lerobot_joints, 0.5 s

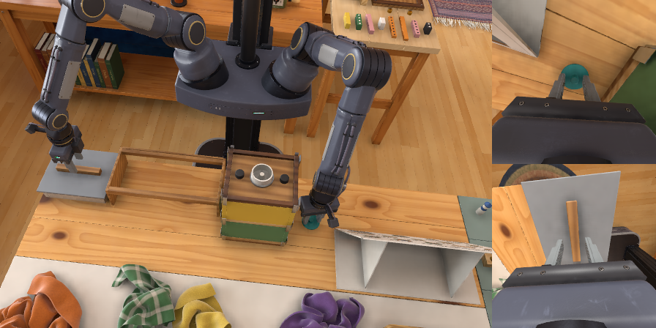R joints 29 41 -14 89 -11 39 59, 409 -492 99, 0 0 -100, -100 0 0, 42. L joints 6 58 -10 95 -25 27 26, 473 263 21, 0 0 -100, 26 -97 0, 34. Torso joints 568. Camera 1058 42 1122, -57 -1 -82, -9 99 6
{"right_j1.pos": 29.3, "right_j2.pos": 40.7, "right_j3.pos": -13.9, "right_j4.pos": 89.4, "right_j5.pos": -10.9, "right_j6.pos": 38.7, "right_j7.pos": 58.9, "right_grip.pos": 38, "left_j1.pos": 5.9, "left_j2.pos": 57.6, "left_j3.pos": -10.3, "left_j4.pos": 94.5, "left_j5.pos": -24.9, "left_j6.pos": 26.8, "left_j7.pos": 26.2, "left_grip.pos": 31, "t1.pos": 567.7}

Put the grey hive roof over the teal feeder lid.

{"right_j1.pos": 29.3, "right_j2.pos": 40.7, "right_j3.pos": -13.9, "right_j4.pos": 89.4, "right_j5.pos": -10.9, "right_j6.pos": 38.7, "right_j7.pos": 58.9, "right_grip.pos": 38, "left_j1.pos": 5.9, "left_j2.pos": 57.5, "left_j3.pos": -10.4, "left_j4.pos": 94.7, "left_j5.pos": -24.9, "left_j6.pos": 26.7, "left_j7.pos": 26.2, "left_grip.pos": 7, "t1.pos": 567.7}
